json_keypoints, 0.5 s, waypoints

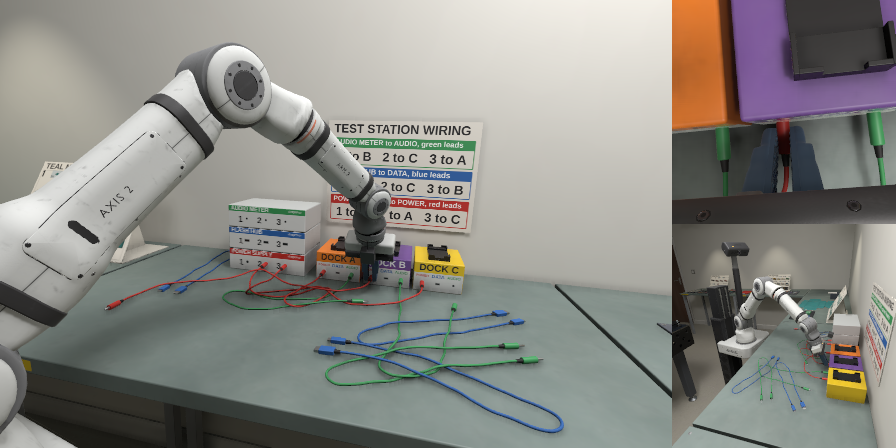R 742 -178 33, 43 8 -90, 16 -99 -1, 10. Base. Camera -42 -416 324, 90 39 -20, 40 -92 4
{"arm": {"points": [691.3, -187.2, 140.8, 740.0, -163.4, 32.7, 744.8, -192.5, 32.5]}, "base": [0.0, 0.0, 0.000]}

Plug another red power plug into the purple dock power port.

{"arm": {"points": [690.6, -187.4, 140.9, 738.1, -158.3, 32.7, 744.7, -198.3, 32.4]}, "base": [-0.2, 0.0, 0.000]}
